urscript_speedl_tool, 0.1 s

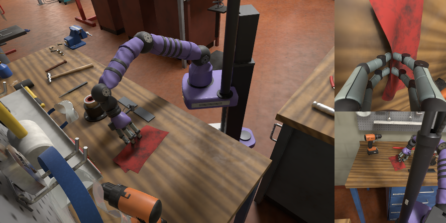R -224 716 593, 35 90 -26, 73 -44 -53, 0, tips 18 -3 146, 18 12 146, -18 8 147, -18 -7 146. Camera 1618, -7 68 73, 99 11 0

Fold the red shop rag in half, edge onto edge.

speedl(in_tool([-0.002, 0.000, -0.017, 0.13, 0.01, 0.01]), a=5)
rq_move(254)
set_thumb([0.000, -0.202, 0.070])
set_index([0.000, 0.225, 0.105])
set_middle([0.000, 0.241, 0.110])
set_ring([0.000, -0.235, 0.110])
